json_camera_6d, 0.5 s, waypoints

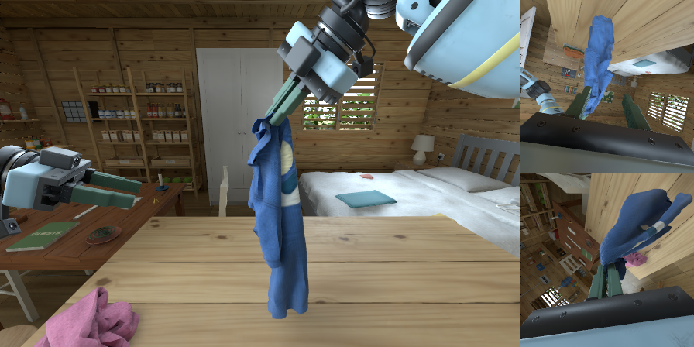R 26 -100 340, -55 59 59, 48 80 -35, 5. L -226 34 338, 86 26 45, -38 -28 88, 57. Base. Head 0 18. Camera 1331, 0 -95 -31
{"right": {"position": [0.026, -0.100, 0.340], "rotation": [0.683, -0.091, 0.725, 0.480, 0.804, -0.351], "gripper": 0.005}, "left": {"position": [-0.226, 0.034, 0.338], "rotation": [-0.355, 0.924, 0.143, -0.375, -0.281, 0.883], "gripper": 0.057}, "base": [0.000, 0.000, 0.000], "head": [0.002, 0.314]}

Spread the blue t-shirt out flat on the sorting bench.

{"right": {"position": [0.027, -0.098, 0.324], "rotation": [0.496, -0.342, 0.798, 0.672, 0.733, -0.104], "gripper": 0.006}, "left": {"position": [-0.156, 0.016, 0.355], "rotation": [-0.162, 0.949, 0.271, -0.117, -0.291, 0.950], "gripper": 0.054}, "base": [0.000, 0.000, 0.000], "head": [0.002, 0.315]}
